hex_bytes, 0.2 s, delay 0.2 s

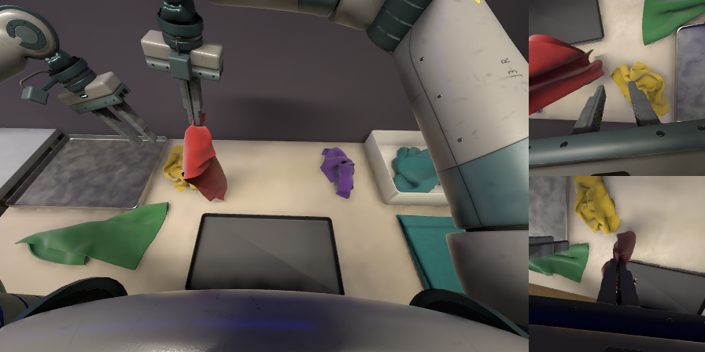R -168 302 379, -17 98 1, 98 17 -3, 3. L -336 379 384, 27 96 -1, -96 27 4, 41. Base. Camera 677, 0 83 56, 100 0 0

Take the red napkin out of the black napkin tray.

7F77F57FF800800800F6D8548C27898897F181687E800800800
